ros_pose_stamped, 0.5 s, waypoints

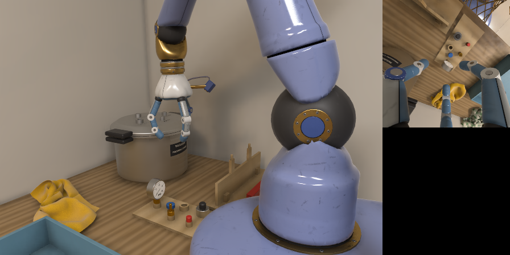R 368 -221 213, -2 1 -100, 19 98 0, 67, tips 0 -47 147, 33 19 147, -33 19 147. Base. Camera 80 455 413, 33 -91 -25, -94 -34 -3
pose: {position: {x: 0.3682, y: -0.2212, z: 0.2128}, orientation: {x: -0.097, y: -0.995, z: -0.002, w: 0.008}}
gripper: {position: 0.0668}
thumb: {thumb_x: 0.0000, thumb_y: -0.0474, thumb_z: 0.1470}
index: {index_x: 0.0332, index_y: 0.0189, index_z: 0.1471}
middle: {middle_x: -0.0334, middle_y: 0.0193, middle_z: 0.1471}
base: {forward: 0.0000, left: 0.0000, turn_left: 0.000}

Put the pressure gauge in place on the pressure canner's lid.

pose: {position: {x: 0.4175, y: -0.2089, z: 0.1233}, orientation: {x: -0.124, y: -0.992, z: -0.001, w: -0.001}}
gripper: {position: 0.0445}
thumb: {thumb_x: 0.0000, thumb_y: -0.0335, thumb_z: 0.1469}
index: {index_x: 0.0297, index_y: 0.0170, index_z: 0.1460}
middle: {middle_x: -0.0292, middle_y: 0.0175, middle_z: 0.1470}
